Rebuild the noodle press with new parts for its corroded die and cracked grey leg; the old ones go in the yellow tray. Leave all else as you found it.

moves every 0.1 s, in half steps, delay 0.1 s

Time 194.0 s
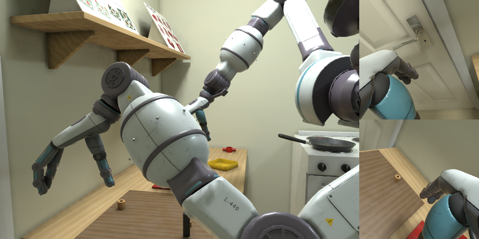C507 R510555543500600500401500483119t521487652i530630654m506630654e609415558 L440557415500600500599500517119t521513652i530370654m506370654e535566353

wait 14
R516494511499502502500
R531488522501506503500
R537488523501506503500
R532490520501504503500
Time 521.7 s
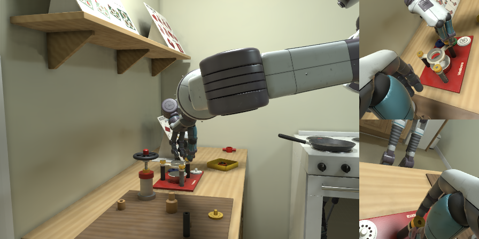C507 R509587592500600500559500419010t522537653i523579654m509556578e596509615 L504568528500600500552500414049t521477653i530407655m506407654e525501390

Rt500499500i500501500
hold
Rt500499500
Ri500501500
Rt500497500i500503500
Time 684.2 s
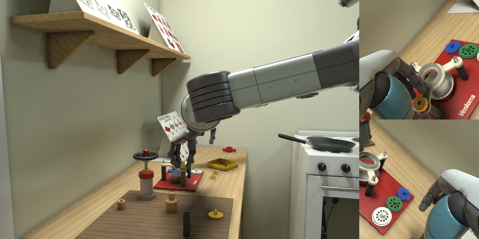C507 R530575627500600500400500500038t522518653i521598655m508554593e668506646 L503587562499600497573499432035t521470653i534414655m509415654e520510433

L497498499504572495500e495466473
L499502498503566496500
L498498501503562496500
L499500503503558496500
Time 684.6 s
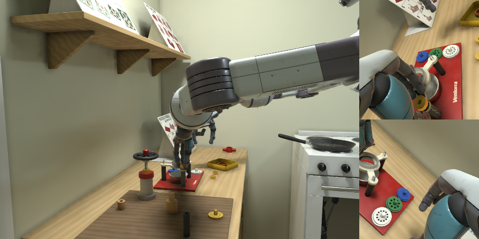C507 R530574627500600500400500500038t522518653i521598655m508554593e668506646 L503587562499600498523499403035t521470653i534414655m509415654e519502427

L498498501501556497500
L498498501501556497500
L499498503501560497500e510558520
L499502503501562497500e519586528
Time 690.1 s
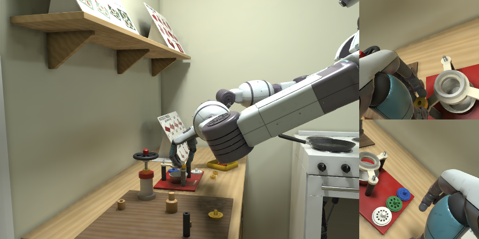C507 R530574627500600500400500500038t522518653i521598655m508554593e668506646 L503586562500600502595499530017t521462653i534425654m509424653e534539456

L498502501496438500500e494450568
L499502498496460500500e485442546
L498502496496480500500e488460524
Lt505486496
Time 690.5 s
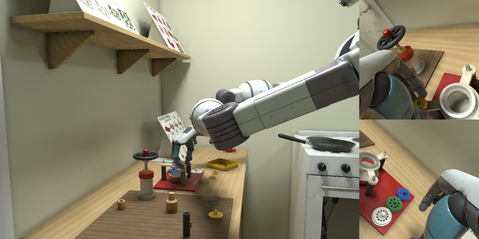C507 R530575627500600500400500500038t522518653i521598655m508554593e668506646 L503586562499600501576500564017t520462653i533425654m509424653e532529466

hold
hold
Le497490504
L497500499t503489497i499505498m500502499
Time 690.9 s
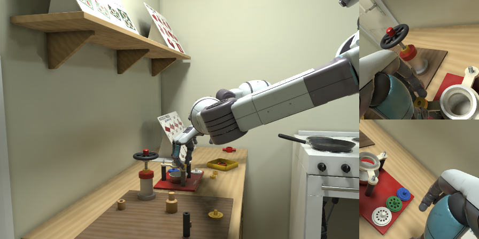C507 R530574627500600500400500500038t522518653i521598655m508554593e668506646 L503587562499600500576501565017t521462653i534425654m509424653e532528466

Lt501496500i500502500m500501500
Lt500501500i500499500m500499500
hold
Li500499500m500499500
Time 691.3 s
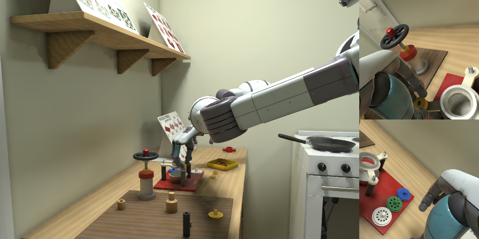C507 R530574627500600500400500500038t522518653i521598655m508554593e668506646 L503586562499600500576501565020t521464654i534424655m509423653e532528466

Lt501500500i500498500m500499500
Lt501502500i500496500m500496500
Lt501506499i500492500m500492500
Lt500506499i500492500
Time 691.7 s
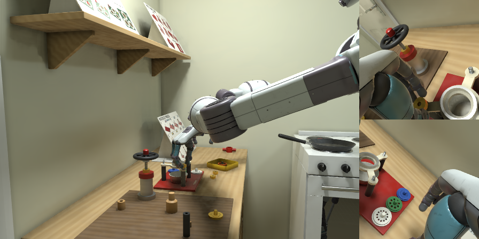C507 R530575627500600500400500500038t522518653i521598655m508554593e668506646 L503586562499600500576501565025t521466654i534421654m509420653e532528466

Lt500503500m500496501
L502500499500504500500e494488496
L500500500500524500500e477460481
L498498501500548500500t500499500e468450460
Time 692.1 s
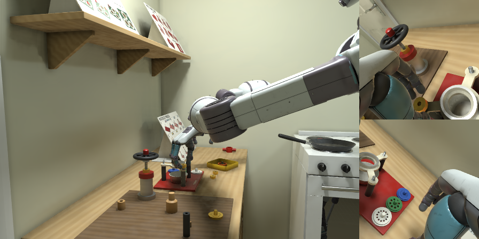C507 R530575627500600500400500500038t522518653i521598655m508554593e668506646 L503587562499600499578501563036t521470653i534414654m509415654e530524465

L499500498499572498500e467456436
L501500497501588497500e468464415
L501500497501596497500e472480402
L501500497501598497500e478484399
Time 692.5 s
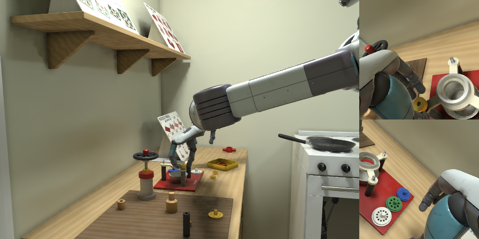C507 R530575627500600500400500500038t522518653i521598655m508554593e668506646 L503587562499600499599501513035t521470653i534414654m509415654e524516450

L502500499501598497500e481478402
L498496501504598498500e485468409
L500498500504596498500e489468420
L499498498503592496500e490466436
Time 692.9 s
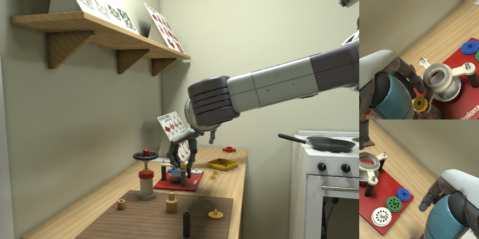C507 R530574627500600500400500500038t522518653i521598655m508554593e668506646 L503587562499600498584500445035t521470653i534414654m509415654e520510433

L499500498503582496500e493466456
L496498500504572495500e495466473
L497498499503566496500
L497500499503562496500
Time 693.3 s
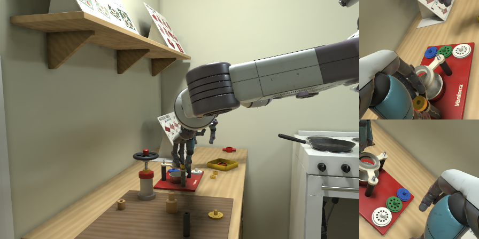C507 R530574627500600500400500500038t522518653i521598655m508554593e668506646 L503587562499600498545499411035t521470653i534414654m509415654e519504428

L498500501503558496500
L496496502502556499500
L499498503502558499500
L499500503501560497500e511560521
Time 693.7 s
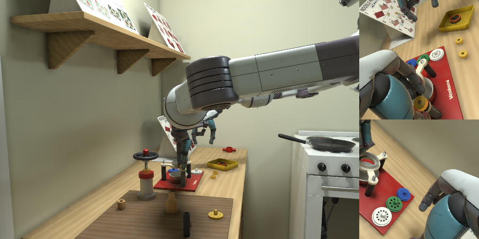C507 R530575627500600500400500500038t522518653i521598655m508554593e668506646 L503587562499600499498499400035t521470653i534414654m509415654e519504429

L501500502501562497500e519586528
L500502500499566498500e526596547
L498500501497578499500e525570575
L500502500497588499500
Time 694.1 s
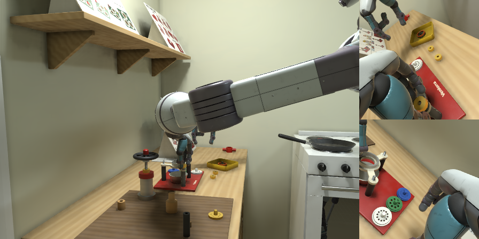C507 R530575627500600500400500500038t522518653i521598655m508554593e668506646 L503586562499600500458500409035t521470653i534414654m509415654e522518434

L501502502497594499500
L499500503497590499500
L502498504497570499500e512468597
L501500502496546500500e507468566
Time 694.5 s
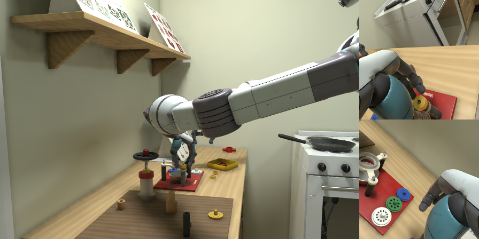C507 R530575627500600500400500500038t522518653i521598655m508554593e668506646 L503587562500600501409500459035t521470653i534414654m509415654e526519459

Le503480537
L501502497497506499500
hold
hold
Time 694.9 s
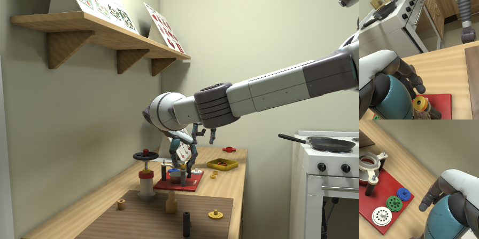C507 R530575627500600500400500500038t522518653i521598655m508554593e668506646 L503587562500600500404500472035t521470653i534414654m509415654e527517463

hold
Lt500499500i500501500m500501500
Lt500495500i500504500m500505500
Li500504500
